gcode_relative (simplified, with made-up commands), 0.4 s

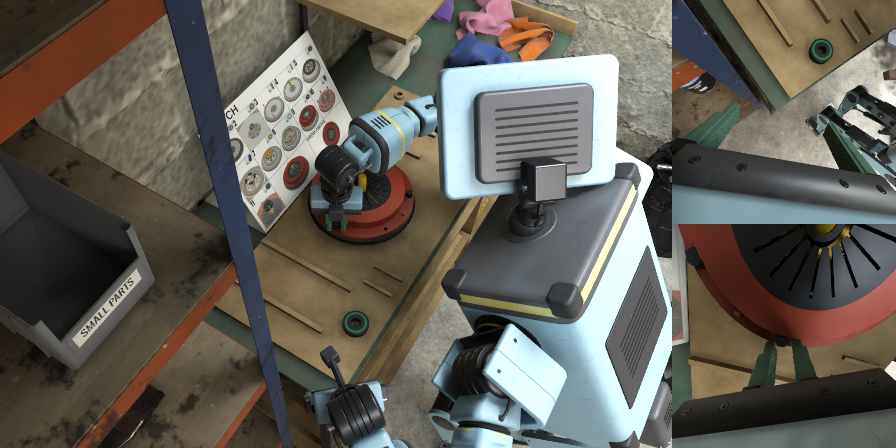R 530 47 72, 0 0 -100, -86 -51 -1, 21. L 289 398 154, 33 -35 -88, -72 -70 0, 110. Base. Camera 89 724 1237, 31 -48 -82, -84 -55 0

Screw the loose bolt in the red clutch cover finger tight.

T1 G91 G1 X0.2 Y-0.3 Z-0.8 A-0.1 B0.2 C0.2 S0.0
